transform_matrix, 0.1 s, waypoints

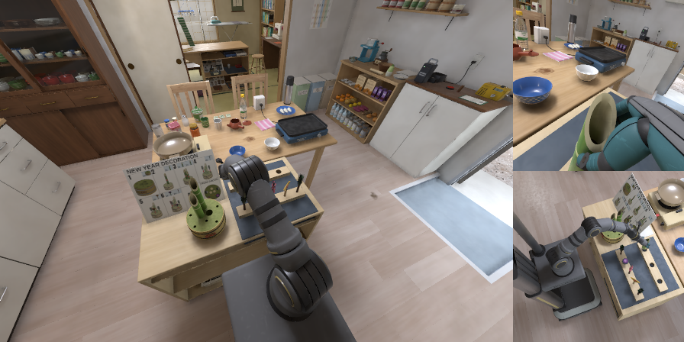R 649 -9 156, 49 12 -87, 24 -97 0, 28, tips 13 17 104, 18 57 105, 3 57 106. Base. Camera 15 130 847, 63 -25 -73, -36 -93 0
matrix: 0.839 0.243 0.487 0.649 0.212 -0.970 0.119 -0.009 0.501 0.003 -0.865 0.156; gripper: 0.028; thumb: 0.013 0.017 0.104; index: 0.018 0.057 0.105; middle: 0.003 0.057 0.106
base: 0.000 0.000 0.000

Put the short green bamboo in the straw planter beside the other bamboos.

matrix: 0.748 0.515 0.419 0.589 0.450 -0.857 0.250 0.060 0.488 0.002 -0.873 0.197; gripper: 0.013; thumb: 0.014 0.032 0.101; index: 0.017 0.047 0.103; middle: 0.003 0.051 0.104
base: 0.001 0.000 -0.001
